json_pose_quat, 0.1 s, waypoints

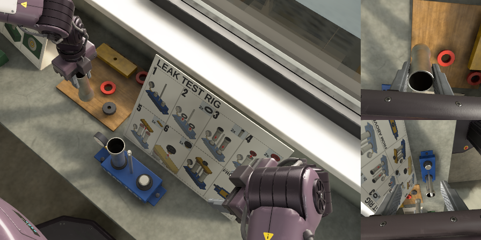R 423 -290 336, 1 40 -92, -100 3 0, 66. L 490 216 139, 0 -1 -100, 100 0 0, 35. Base. Camera 196 -275 970, 40 21 -89, 61 -79 10
{"right": {"position": [0.423, -0.290, 0.336], "rotation": [0.146, -0.681, 0.704, 0.143], "gripper": 0.066}, "left": {"position": [0.490, 0.216, 0.139], "rotation": [0.002, 0.707, 0.707, -0.002], "gripper": 0.035}, "base": [0.000, 0.000, 0.000]}

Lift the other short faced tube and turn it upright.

{"right": {"position": [0.424, -0.272, 0.341], "rotation": [0.187, -0.673, 0.691, 0.185]}, "left": {"position": [0.487, 0.208, 0.183], "rotation": [0.035, 0.706, 0.706, -0.036], "gripper": 0.025}, "base": [0.000, 0.001, 0.000]}
